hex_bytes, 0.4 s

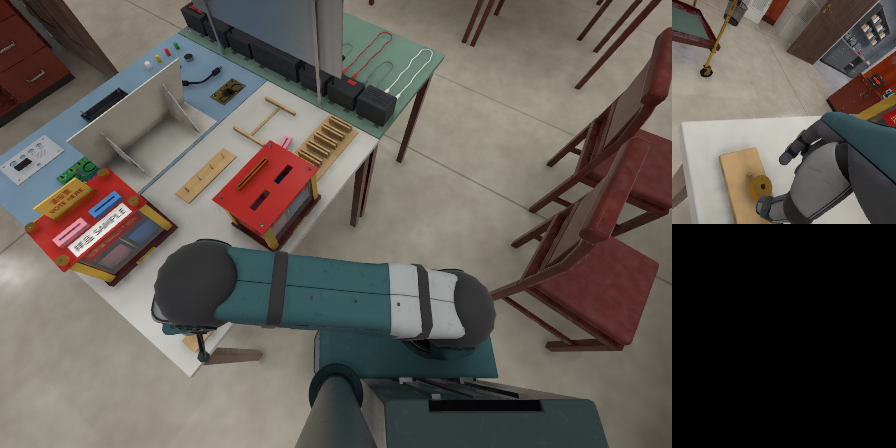R -402 861 66, 0 100 2, -100 0 1, 27, tips 15 17 124, 15 76 125, 6 43 74. Base. Head 0 66. Camera 1717, 0 91 41, 100 0 0

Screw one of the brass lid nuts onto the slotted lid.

7F67EB94A800800800B71800800800800800800800800800800800800800800
